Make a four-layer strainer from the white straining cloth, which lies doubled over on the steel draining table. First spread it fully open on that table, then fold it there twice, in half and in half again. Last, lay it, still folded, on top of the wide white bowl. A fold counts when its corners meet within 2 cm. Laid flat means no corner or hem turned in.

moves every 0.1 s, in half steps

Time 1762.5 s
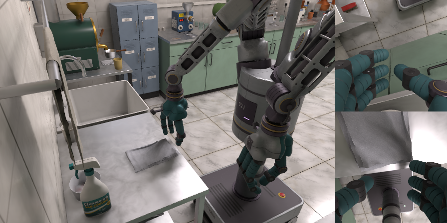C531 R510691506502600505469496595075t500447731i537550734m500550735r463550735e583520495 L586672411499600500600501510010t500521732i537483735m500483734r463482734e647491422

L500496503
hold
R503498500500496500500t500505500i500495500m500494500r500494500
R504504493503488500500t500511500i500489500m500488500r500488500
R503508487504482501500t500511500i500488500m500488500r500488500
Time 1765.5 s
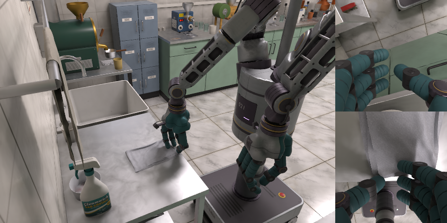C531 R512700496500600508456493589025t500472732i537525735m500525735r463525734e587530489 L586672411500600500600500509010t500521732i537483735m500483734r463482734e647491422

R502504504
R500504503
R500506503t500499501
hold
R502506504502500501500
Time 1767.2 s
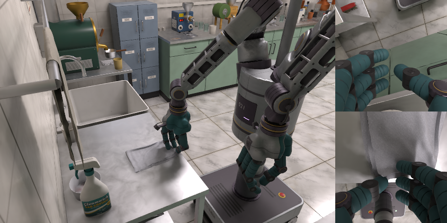C531 R512701495498600509455491589015t500479729i537523733m500522734r463522733e589531488 L586672411500600500600500509010t500521732i537483735m500483734r463482734e646491422

R504502498t500500501
R504502498
Rm500499500r500499500
Rt500499501i500499500
hold
Ri500498500m500499500r500499500
hold
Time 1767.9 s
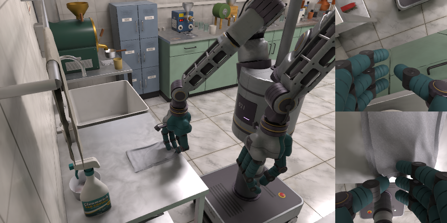C531 R513701494498599511454490588011t500482729i537521733m500521734r463521733e590533487 L586672411500600500600500509010t500521732i537483735m500483734r463482734e647491422

Rt500499501
R502502504m500499500r500499500
R502502507500502500500
R501502508498504499500
R501502508
R501502508498500499500
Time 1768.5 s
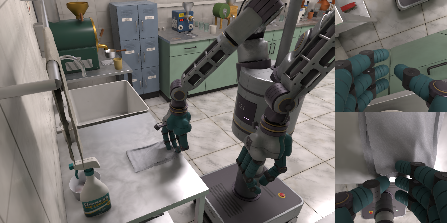C531 R513701495499600510456491589010t500482729i537520733m500520734r463520733e589532488 L586672411500600500600500509010t500521732i537483735m500483734r463482734e647491422

R501502508498500499500t500496502i500502501m500501501r500501501
R499502510t500492503i500504502m500504501r500504501
R499502510498502499500t500491503i500505502m500504501r500504501
Rt500491503i500505502
Rt500491502i500505501m500502500
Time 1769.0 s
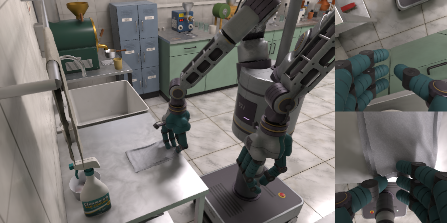C531 R512701496499600508456492590018t500477730i537522734m500524735r463524734e587530489 L586672412500600500600500509010t500521732i537483735m500483734r463482734e647491422

R503502503t500491503
R503498503t500491503i500504501
R503494503t500492503i500503501
R505490504t500493502
R506482505i500499500
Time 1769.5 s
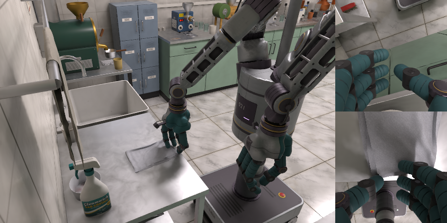C531 R513700496500600508456492590028t500469733i537527735m500525735r463524735e587530489 L586672411500600500600500509010t500521732i537483735m500483734r463482734e647491422

R506470505t500499500
R505456504t500504499
R503446503e524480503
R502454501t500504499i500499500
R502476501
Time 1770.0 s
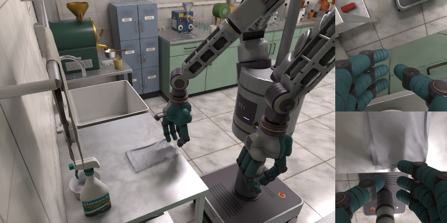C531 R513689497499600508456492590025t500471732i537525735m500525735r463524735e592523491 L586672412500600500600500509010t500521732i537483735m500483734r463482734e647491422

hold
hold
hold
L522496487500496500500
L543496471500492500500
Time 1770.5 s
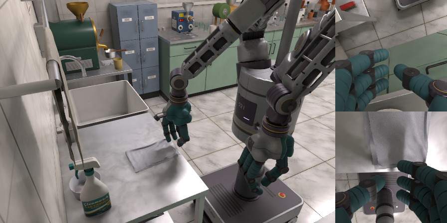C531 R513689497500600509456492590025t500472732i537525735m500525735r463524735e592523491 L589672409500600500599500511010t500521732i537483735m500483734r463482734e647491422

L554496462500490500500
L554496462500490500500
L553496464500492500500
L550498464498492499500
L550498464497490500500
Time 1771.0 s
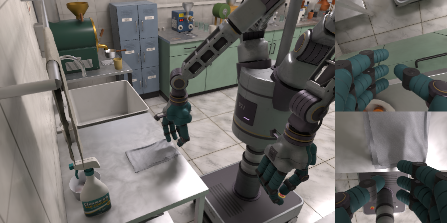C531 R513689497500600509456492590025t500472732i537525735m500525735r463524735e592523491 L602672399500600501598500519010t500521732i537483735m500483734r463482734e656490422

L550496464498490499500
L553494464500490500500
L549496465500492500500
L531496479498494499500
hold
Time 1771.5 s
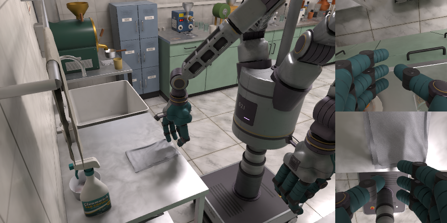C531 R513689496500600509456492590025t500472732i537525735m500525735r463524735e592523491 L613672391499600501596501526010t500521732i537483735m500483734r463482734e663489422

L500496503
hold
hold
hold
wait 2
L499496504
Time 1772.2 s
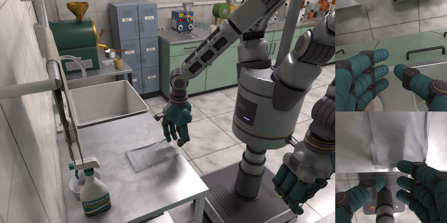C531 R513689496499600509456492589025t500472732i537525735m500525735r463524735e592523491 L612672391500600500596500526010t500521732i537483735m500483734r463482734e662489422

hold
hold
hold
R500496503498484499500t500506500i500494500m500495500r500495500
R497494503498470499500
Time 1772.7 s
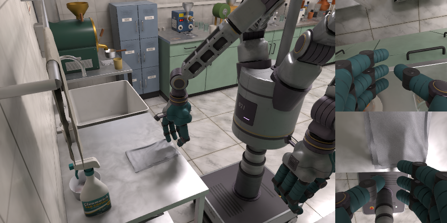C531 R513689496499600508452492588023t500473732i537524735m500524735r463523735e591522491 L612672391500600500597500526010t500521732i537483735m500483734r463482734e662489422

R496494505497464497500i500494500m500495500r500495500 L500496503
R496494505496464499500t500506500i500494500m500495500r500495500
R496496505496464499500t500505500m500495500r500495500e477486514
R496494505497464497500t500503499i500498499m500499500r500499500
R497494503497466497500t500505498i500497499m500497499r500497499
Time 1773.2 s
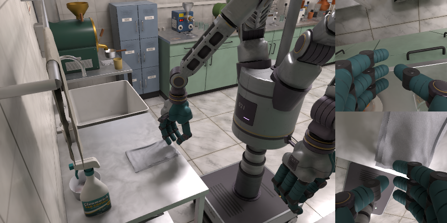C531 R512689497499600505426495567008t500481732i537515735m500517735r463516735e585517496 L612672391500600500596500526010t500521732i537483735m500483734r463482734e662489422

R495494503497466497500t500502500i500499500m500498500r500499500
R496496505497464497500
R495498503497464497500
R495496503496466499500
R495496503496466499500
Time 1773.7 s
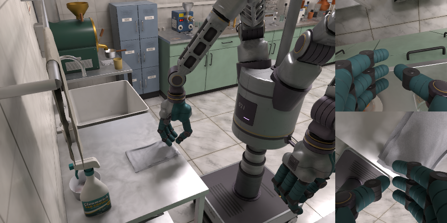C531 R510689497499600503408498539004t500483732i537515735m500515735r463515735e577512502 L612672391500600500596500526010t500521732i537483735m500483734r463482734e662489422

R496496505496466499500e474492515
R496496505498466499500 Le505508491
R496496502499466502500
R496498502499464504500
R497500503500464506500
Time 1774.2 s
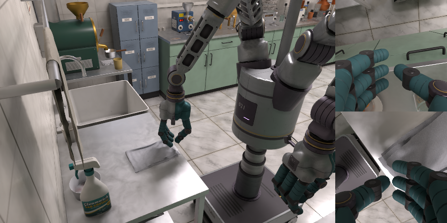C531 R509689497497600501400497507004t500483732i537515735m500515735r463515735e572508507 L612672391500600500597500526010t500521732i537483735m500483734r463482734e663490422

R496502505502466507500
R497504503502466507500
R496504505502466507500
R496506505501466508500
R495508503501466508500
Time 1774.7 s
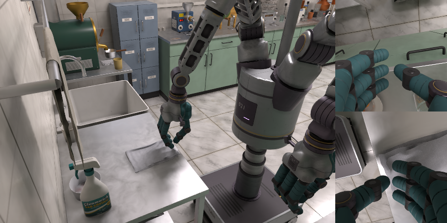C531 R507691497491600501404491474004t500483732i537515735m500515735r463515735e569506510 L612672391500600500596500526010t500521732i537483735m500483734r463482734e663490422

R496510505502466507500
R496508505500466506500
R495510503500466506500
R495510503499466507500
R495512503501466508500
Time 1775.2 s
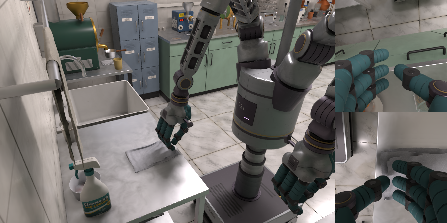C531 R505694497485599498418486445004t500483732i537515735m500515735r463515735e562506515 L612672391500600500596500526010t500521732i537483735m500483734r463482734e663490422

R496510505500468506500
R499506504500480503500
hold
R502496501
hold
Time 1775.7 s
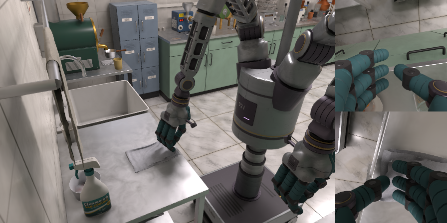C531 R505696497482598496428484433004t500483732i537515735m500515735r463515735e558506517 L612672391500600500596500526010t500521732i537483735m500483734r463482734e663490422

R500496503500500500500
hold
R500500503500506500500t500499500i500501500m500501500r500501500
R499502504500518500500
R499504504500526500500
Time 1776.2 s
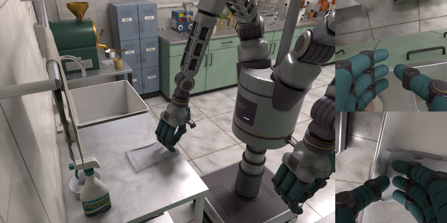C531 R504696498482598497424484437005t500482732i537515735m500515735r463516735e559507515 L612672391500600500596500526010t500521732i537483735m500483734r463482734e663490422

R499504504500528500500
R500506506500522500500
R502508504
R500510503
R500510503
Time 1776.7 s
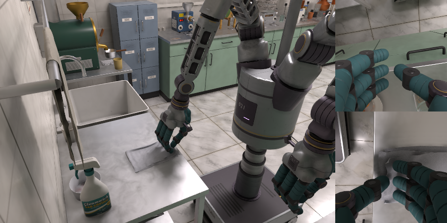C531 R504699498482598500415484449006t500482732i537515735m500516735r463516735e562511511 L612672391500600500596500526010t500521732i537483735m500483734r463482734e663490422

R500508503
R502504501
R502506501
R500506503
R502506504t500498501
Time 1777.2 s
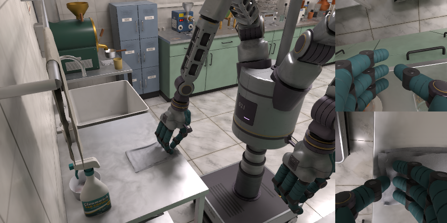C531 R504700498482598500415484449004t500484731i537515735m500516735r463516735e561512511 L612672391500600500596500526010t500521732i537483735m500483734r463482734e663490422

Rt500497502
R500506503500492500500t500494502i500503500m500502500r500502500
R498506499503480497500t500493502i500504500
R498506496503470497500t500489502i500506500m500505500r500504500
R498506496503468497500t500489502i500506500
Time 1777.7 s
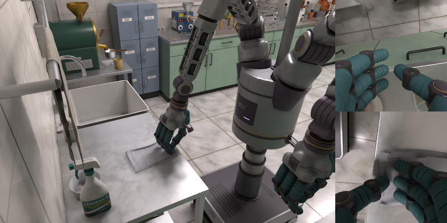C531 R504700497484599499422487439008t500481731i537518734m500518735r463518735e559511513 L612672391500600500596500526010t500521732i537483735m500483734r463482734e663490422

R501506496503472497500t500487502i500507500m500505500r500505500
R503506497503474497500t500488502i500506500
R503506497501476498500t500487503i500507501m500504500r500504500
R504506498501478498500t500488503
R503506500500484500500t500489503r500502500
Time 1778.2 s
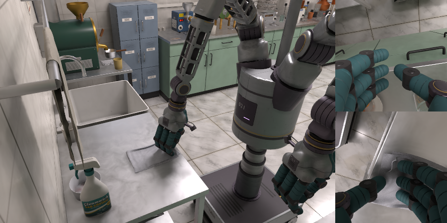C531 R504700495486599498438490422022t500473731i537526734m500524735r463524735e556511515 L612672391500600500596500526010t500521732i537483735m500483734r463482734e663490422

Rt500490503
Rt500498501i500502501m500499500r500499500
Rt500503499i500499500m500497499r500497499
Rt500505499i500498500m500496499r500496499
hold
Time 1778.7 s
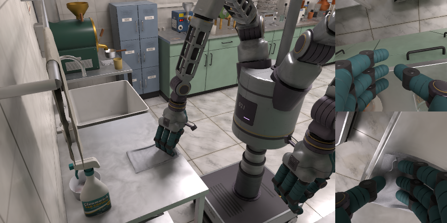C531 R504700495486599498441490420019t500475730i537526734m500522734r463522734e555511515 L612672391500600500596500526010t500521732i537483735m500483734r463482734e663490422

hold
Rt500502500i500498500
Rt500500501
Rt500499501i500499500
Rt500497501
Ri500500501m500501501
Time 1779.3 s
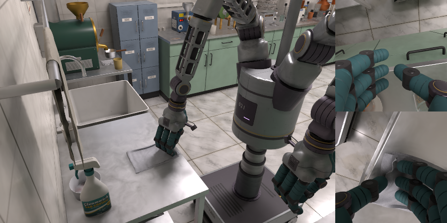C531 R504701495486599497441489420015t500478730i537524733m500521734r463521734e554511516 L612672391500600500596500526010t500521732i537483735m500483734r463482734e663490422

R505504507499498502500t500496502r500500501
R505504507493498505500i500501501r500501501
R508502507492496506500
R508502507493490505500
R506504502497484503500
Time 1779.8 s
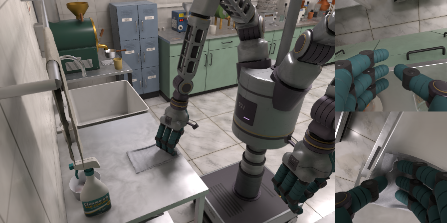C531 R504700495483598492444484419016t500478730i537525734m500522735r463521735e550509521 L612672391500600500596500526010t500521732i537483735m500483734r463482734e663490422

R504504501499482502500
R506502502498482499500
R506504502498482499500
R506504502498482499500
R506502502497482500500
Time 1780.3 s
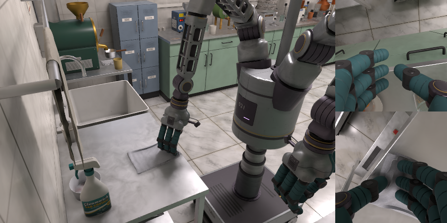C531 R505700495484598489458484411016t500478730i537525734m500522735r463521735e546509525 L612672391500600500596500526010t500521732i537483735m500483734r463482734e663490422

R506504502498484499500
R506504502500484500500
R506504502501482498500
R506504502501482498500
R504504501503488497500
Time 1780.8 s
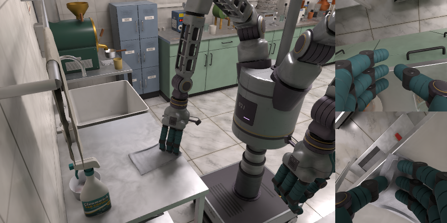C531 R506700494487598488473485405016t500478730i537525734m500522735r463521735e544509528 L612672391500600500596500526010t500521732i537483735m500483734r463482734e663490422

R503506503505496497500
R503506503507500498500
R503504503503500500500
hold
hold
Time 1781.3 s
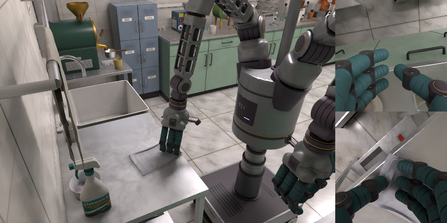C531 R506700494488599491474488404016t500477730i537525734m500522735r463521735e546509525 L612672391500600500597500526010t500521732i537483735m500483734r463482734e663490422

hold
hold
R503504505493502499500
R503502508483502498500
R502502513475502502500
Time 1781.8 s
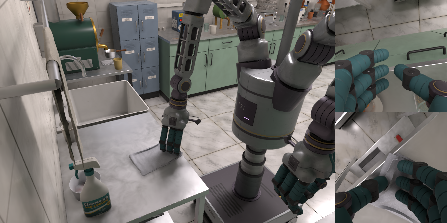C531 R506700494488598487473484405016t500478730i537525734m500522735r463521735e541509531 L612673391500600500597500526010t500521732i537483735m500483734r463482734e663490422

R502500513470502504500
R505500507476496503500
R503500503486486501500i500499500
R503500500493482499500t500494502m500503500r500503500
R504502501497482497500t500493503 L503498500
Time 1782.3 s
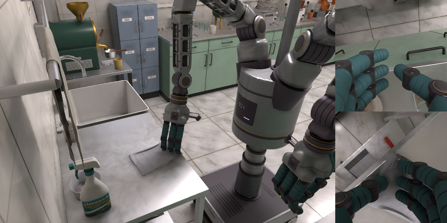C531 R507700495487595472481470407016t500478730i537525734m500522735r463522735e527510550 L612672391500600500596500526010t500521732i537483735m500483734r463482734e663490422

R504502501501482498500t500492503
R504504501505482497500t500492503 L502496504
R504504501510484498500t500491503 L500496503
R504506501513488498500t500491503
R504508498517490499500t500490504
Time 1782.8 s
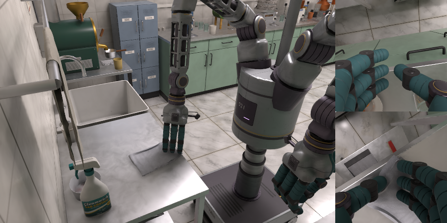C531 R507700494493597477494476403021t500476731i537525734m500525735r463524735e530509546 L612672391500600500596500526010t500521732i537483735m500483734r463482734e663490422

R503510500520490499500t500490504
R504510501521494500500
R503510503517498502500t500489504
R502508504510500501500
Rt500489504
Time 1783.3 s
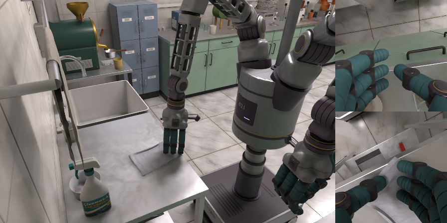C531 R508700494495599491499491400023t500474732i537524734m500525735r463524735e541510530 L612673390500600500597500526010t500521732i537483735m500483734r463482734e662490422

Rt500490503
L499496504
hold
hold
R502508507499508502500
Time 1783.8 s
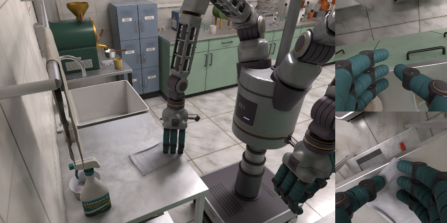C531 R507700494494600492499492400025t500472732i537524734m500525735r463524735e541510529 L612672391500600500596500526010t500521732i537483735m500483734r463482734e663490422

R500508506499516502500
R500508506498518499500i500501501
R499508507498518499500
R499508507497518500500t500493503
R500508506499518502500
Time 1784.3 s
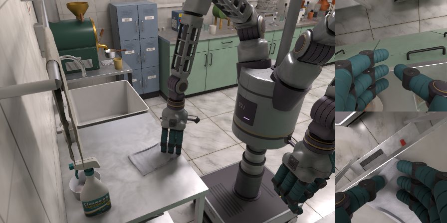C531 R506700494493599493483492402025t500471732i537524735m500525735r463524735e544510527 L612672391500600500596500526010t500521732i537483735m500483734r463482734e662490422

R500508506499516502500t500494502
R500508506498516499500i500502500
R499510507498518499500t500495502
R499510507497518500500
R500508506499518502500t500495502
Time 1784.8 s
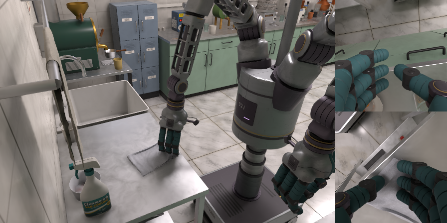C531 R505700494492600494468492406025t500472732i537524734m500525735r463524735e546510525 L612672391500600500596500526010t500521732i537483735m500483734r463482734e662490422

R500508506499516502500i500502501
R502508504499510502500t500495502
R502508504
hold
Rt500496502
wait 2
R504508501i500501501
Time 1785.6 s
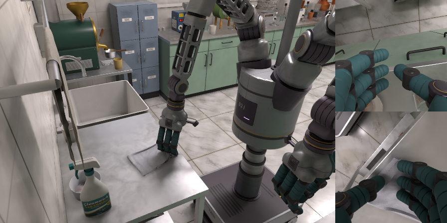C531 R505700494491599495461492408025t500472732i537525735m500525735r463524735e547510523 L612672391500600500596500526010t500521732i537483735m500483734r463482734e662490422

R507508498
R510508495t500497501
R511508494
R511508494
R511508494
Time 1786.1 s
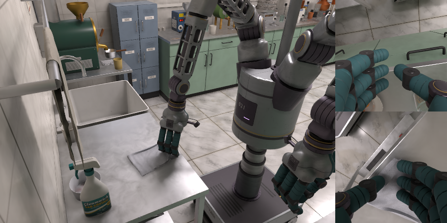C531 R506700493491599495461492408025t500472732i537524735m500525735r463524735e549510521 L612672391500600500596500526010t500521732i537483735m500483734r463482734e662490422

R509508492t500498501
R511508491
R511508491
R511508494
R511508494t500498501i500502500
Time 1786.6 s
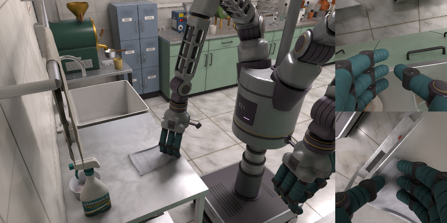C531 R508700490491599495461492408025t500472732i537524735m500525735r463524735e551510520 L612672391500600500596500526010t500521732i537483735m500483734r463482734e662490422

R511508494
R508508494t500499501
R507508495i500502501
Ri500502501
hold
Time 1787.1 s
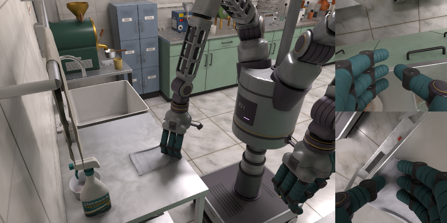C531 R509700488491599495461492408023t500473732i537525734m500525735r463524735e552511518 L612672391500600500596500526010t500521732i537483735m500483734r463482734e662490422

R504508501
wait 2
R503508503
hold
R503504503t500497501
R503500503
R503494503
R503488503
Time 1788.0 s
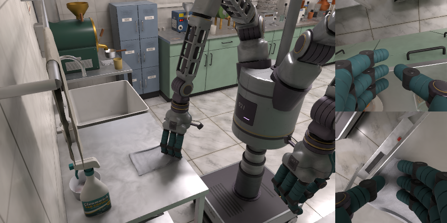C531 R510700488491599495461492408025t500472732i537526735m500525735r463524735e552510519 L612673391500600500596500526010t500521732i537483735m500483734r463482734e663490422

R503476503t500498501i500501501e511488499
R505464504t500501500i500499500e517480502
R508450507e526468507 L503496503
R510444506t500502499
R509438505
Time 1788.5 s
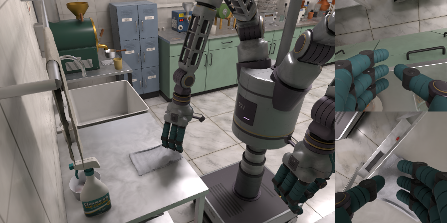C531 R511689489491599494461490408024t500472732i537525735m500525735r463524735e557502522 L612672391500600500596500526010t500521732i537483735m500483734r463482734e663490422

R509442508
R505464504
R500486503
hold
hold
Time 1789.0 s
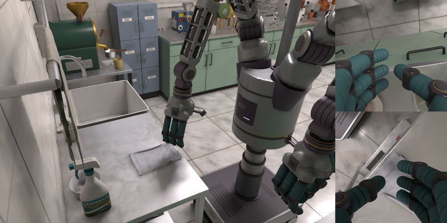C531 R512683489491599494461491408024t500473732i537525735m500525735r463524735e561496524 L612673391500600500596500526010t500521732i537483735m500483734r463482734e663490422

hold
Re490504502
Re482504511
Re480504514
Re477504514
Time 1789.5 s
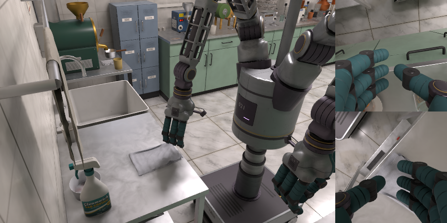C531 R512683489491599494461491408024t500473732i537525735m500525735r463524735e559496526 L612672391500600500596500526010t500521732i537483735m500483734r463482734e663490422

Re477502514
Re477504514
R502496504498504499500t500497500i500503500m500503500r500503500
R502492507498518499500t500491500i500508500m500509500r500509500e493500508
R502486507497530497500t500486500i500513500m500514500r500514500e506498500
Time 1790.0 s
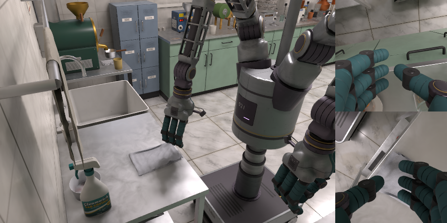C531 R512682490491599494453491412034t500468732i537530735m500530735r463529735e555496530 L612672391500600500596500526010t500521732i537483735m500483734r463482734e663490422

R502484507497536497500t500483500i500517500m500517500r500517500e512496495
R502484507498538499500t500481500i500518500m500518500r500518500e514496491
R501486508498538499500t500481500i500519500m500518500r500518500e515496489
R502486507498536499500t500483500i500516500m500516500r500516500
R502486507497536497500
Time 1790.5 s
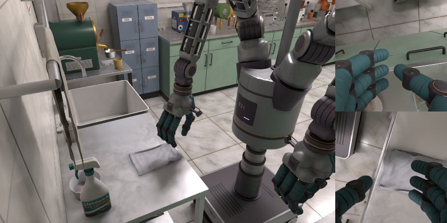C531 R512679491491599495426490433085t500443732i537556735m500556735r463555735e560493529 L612673391500600500596500526010t500521732i537483735m500483734r463482734e663490422

R502486507498536499500m500505500
R502488507498536499500
R502488507498536499500
R502490507497536497500
R502492507497536497500
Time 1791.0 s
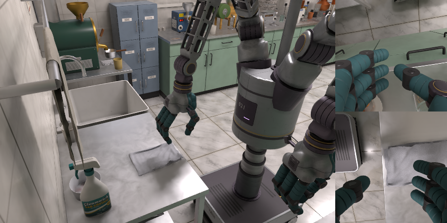C531 R513677492491600496408490463091t500439732i537559735m500558735r463558735e564492527 L612672391500600500596500526010t500521732i537483735m500483734r463482734e663490422

R502494507498536499500
R503494505498536499500
R503494505496536499500
R503496505494534500500
R503498508494534500500
